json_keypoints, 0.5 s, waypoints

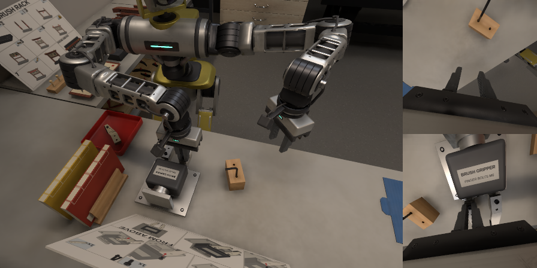R 420 128 82, 0 0 -100, -12 -99 0, 9. L 380 388 151, 0 -1 -100, -84 -54 0, 38. Base. Camera 774 269 638, -62 -14 -77, -18 98 -4
{"right": {"points": [419.8, 127.6, 201.5, 421.5, 142.1, 81.5, 417.9, 113.4, 81.5]}, "left": {"points": [380.5, 388.5, 271.4, 356.0, 372.4, 151.5, 404.7, 403.3, 151.2]}, "base": [0.0, 0.0, 0.000]}

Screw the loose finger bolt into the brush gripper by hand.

{"right": {"points": [420.1, 128.2, 200.4, 432.5, 131.6, 80.4, 407.4, 124.9, 80.4]}, "left": {"points": [380.7, 388.4, 271.5, 356.0, 372.5, 151.7, 404.8, 403.3, 151.4]}, "base": [0.1, 0.1, 0.000]}
